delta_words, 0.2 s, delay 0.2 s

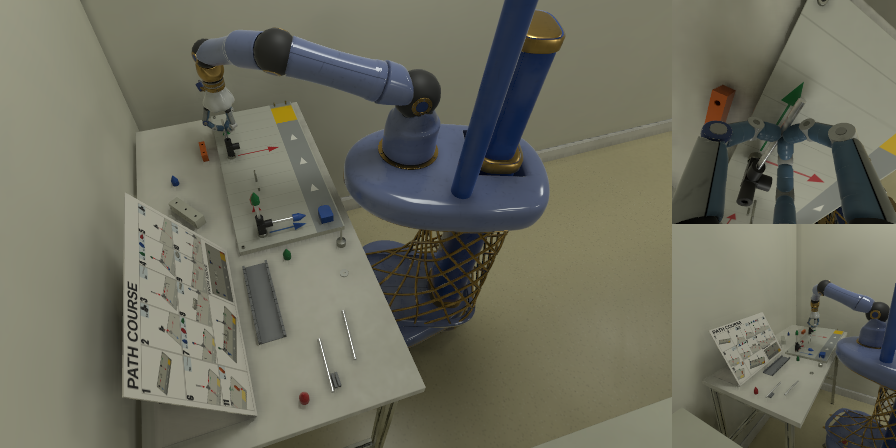R -353 817 1076, 1 100 0, 96 -1 29, 1, tips 0 -12 132, 6 4 132, -4 4 132. Base. Camera 868, -1 77 64, 100 1 0

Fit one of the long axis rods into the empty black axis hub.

R right 1 near 4 open 12t500518486i478487476m521486476 B500500500
